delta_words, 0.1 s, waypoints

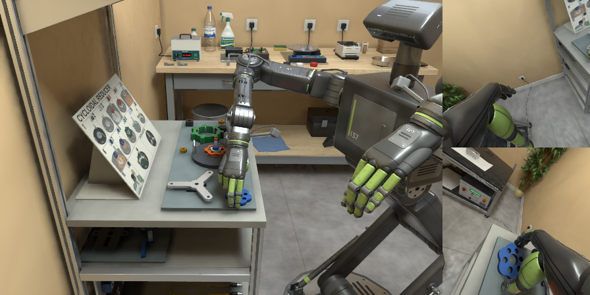R 54 589 842, 0 100 1, -23 1 -97, 82, tips 15 -2 124, 24 95 126, 6 94 125, -10 40 66, -22 39 60. L 277 357 507, 0 100 0, 94 -1 34, 96, tips 15 12 123, 21 -106 124, 4 -106 125, -13 -107 122, -28 -104 102. Base. Camera 618, 0 46 89, 100 -1 0

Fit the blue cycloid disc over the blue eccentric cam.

R tipaway 0 open 1t500500500i501500500m501502500r499500500l501500500 L away 1 cw 1 B500500500
